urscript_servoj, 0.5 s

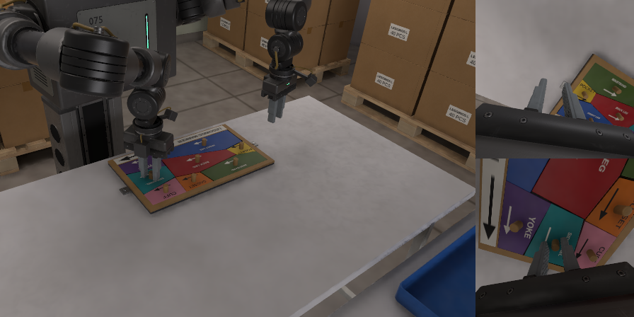R joints 101 1 -110 133 -67 -5 102, 323 -62 27, 0 0 -100, 89 45 0, 22. L joints 117 49 -119 133 -73 7 0, 401 318 99, 0 0 -100, 15 -99 0, 28. Torso joints 706. Base. Camera 1060 -563 691, -55 61 -57, 71 70 8
servoj([1.7648, 0.0253, -1.9280, 2.3171, -1.1766, -0.0874, 1.7755]) # right
rq_move(203) # right
servoj([2.0387, 0.8563, -2.0697, 2.3228, -1.2704, 0.1282, -0.0063]) # left
rq_move(189) # left
set_torso([0.706])
set_base([0.000, 0.000, 0.0000])

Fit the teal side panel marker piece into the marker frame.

servoj([1.8872, 0.1288, -1.8669, 2.3609, -1.1690, 0.0468, 1.7323]) # right
rq_move(141) # right
servoj([2.0415, 0.8542, -2.0684, 2.3220, -1.2716, 0.1325, -0.0049]) # left
set_torso([0.704])
